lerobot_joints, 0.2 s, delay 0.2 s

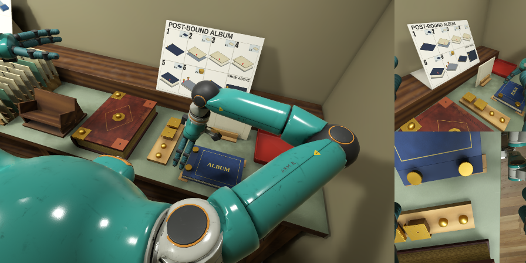R joints 96 69 -71 126 -80 79 86, 370 -130 129, 1 15 -99, -99 13 1, 126, tips 0 -75 146, 12 74 147, -12 74 147. L joints 21 57 44 124 -69 68 -103, 402 303 384, 63 -77 -7, -77 -63 3, 126, tips 0 75 145, 12 -74 147, -12 -74 147. Torso joints 467. Base. Camera -59 -245 676, 68 14 -72, 28 -96 7
{"right_j1.pos": 95.9, "right_j2.pos": 68.6, "right_j3.pos": -71.2, "right_j4.pos": 126.0, "right_j5.pos": -79.7, "right_j6.pos": 78.7, "right_j7.pos": 85.9, "right_grip.pos": 100, "right_thumb_x.pos": 0.0, "right_thumb_y.pos": -74.9, "right_thumb_z.pos": 145.6, "right_index_x.pos": 11.5, "right_index_y.pos": 73.6, "right_index_z.pos": 146.7, "right_middle_x.pos": -11.5, "right_middle_y.pos": 73.6, "right_middle_z.pos": 146.7, "left_j1.pos": 21.4, "left_j2.pos": 56.5, "left_j3.pos": 44.0, "left_j4.pos": 123.6, "left_j5.pos": -69.0, "left_j6.pos": 67.7, "left_j7.pos": -103.2, "left_grip.pos": 100, "left_thumb_x.pos": 0.0, "left_thumb_y.pos": 75.1, "left_thumb_z.pos": 145.4, "left_index_x.pos": 11.5, "left_index_y.pos": -74.1, "left_index_z.pos": 146.5, "left_middle_x.pos": -11.5, "left_middle_y.pos": -74.1, "left_middle_z.pos": 146.5, "t1.pos": 467.2, "forward.pos": 0.0, "left.pos": 0.0, "turn_left.pos": 0.0}

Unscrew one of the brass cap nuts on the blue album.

{"right_j1.pos": 101.6, "right_j2.pos": 69.8, "right_j3.pos": -81.4, "right_j4.pos": 127.0, "right_j5.pos": -81.4, "right_j6.pos": 78.5, "right_j7.pos": 100.4, "right_grip.pos": 100, "right_thumb_x.pos": 0.0, "right_thumb_y.pos": -74.9, "right_thumb_z.pos": 145.6, "right_index_x.pos": 11.5, "right_index_y.pos": 73.6, "right_index_z.pos": 146.8, "right_middle_x.pos": -11.5, "right_middle_y.pos": 73.6, "right_middle_z.pos": 146.8, "left_j1.pos": 21.5, "left_j2.pos": 56.7, "left_j3.pos": 44.1, "left_j4.pos": 123.6, "left_j5.pos": -68.9, "left_j6.pos": 67.7, "left_j7.pos": -103.0, "left_grip.pos": 100, "left_thumb_x.pos": 0.0, "left_thumb_y.pos": 75.2, "left_thumb_z.pos": 145.4, "left_index_x.pos": 11.5, "left_index_y.pos": -74.1, "left_index_z.pos": 146.5, "left_middle_x.pos": -11.5, "left_middle_y.pos": -74.1, "left_middle_z.pos": 146.5, "t1.pos": 466.5, "forward.pos": -0.1, "left.pos": 0.0, "turn_left.pos": 0.0}
